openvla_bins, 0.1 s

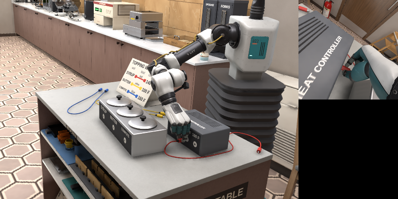R 124 146 1277, 3 93 38, 54 30 -79, 2, tips 15 34 125, 16 57 126, 6 45 63, -10 43 56, -22 42 51. Base. Camera 600, 5 -94 -33

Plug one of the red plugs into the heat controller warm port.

129 128 128 128 128 128 0 128 128 128 128 128 128 128 128 128 128 128 128 128 128 128 128 128 128
